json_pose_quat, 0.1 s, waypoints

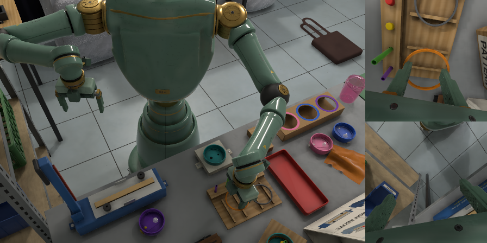R 363 -242 234, 0 0 -100, 0 100 0, 110. L 591 277 83, 1 0 -100, 91 41 1, 48. Base. Camera 1062 108 1058, -62 -2 -78, -4 100 1
{"right": {"position": [0.363, -0.242, 0.234], "rotation": [0.000, 0.000, -1.000, 0.000], "gripper": 0.110}, "left": {"position": [0.591, 0.277, 0.083], "rotation": [0.001, 0.545, 0.839, 0.003], "gripper": 0.048}, "base": [0.000, 0.000, 0.000]}

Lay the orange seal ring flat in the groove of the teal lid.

{"right": {"position": [0.362, -0.242, 0.234]}, "left": {"position": [0.564, 0.267, 0.118], "rotation": [-0.002, 0.545, 0.839, 0.001], "gripper": 0.052}}
